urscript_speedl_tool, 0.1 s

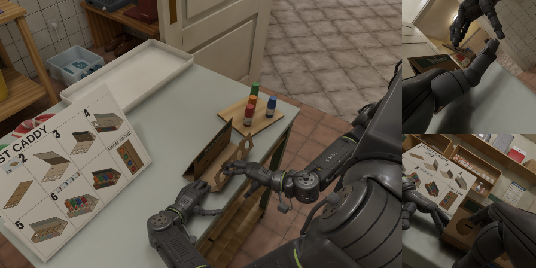R 112 778 549, -61 77 16, -64 -61 47, 81, tips 12 -11 103, 17 85 105, 4 88 105, -11 90 102, -23 85 87. L 6 856 535, 28 83 48, -43 56 -71, 33, tips 93 -46 46, 18 -91 104, 4 -92 105, -11 -94 101, -28 -77 91. Base. Camera 838, 1 72 69, 100 -1 0

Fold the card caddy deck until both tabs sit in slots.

speedl(in_tool([-0.004, 0.041, 0.034, 0.21, -0.03, 0.10]), a=5) # right
rq_move(0) # right
set_thumb([0.000, 0.000, 0.000]) # right
set_index([0.000, 0.000, 0.000]) # right
set_middle([0.000, 0.000, 0.000]) # right
set_ring([0.000, 0.000, 0.000]) # right
set_little([0.000, 0.000, 0.000]) # right
speedl(in_tool([0.000, 0.000, 0.000, 0.00, 0.00, 0.00]), a=5) # left
rq_move(198) # left
set_thumb([0.000, 0.000, 0.000]) # left
set_index([0.006, -0.013, -0.005]) # left
set_middle([0.000, 0.000, 0.000]) # left
set_ring([0.000, 0.000, 0.000]) # left
set_little([0.000, 0.000, 0.000]) # left
set_base([0.000, 0.000, 0.00])
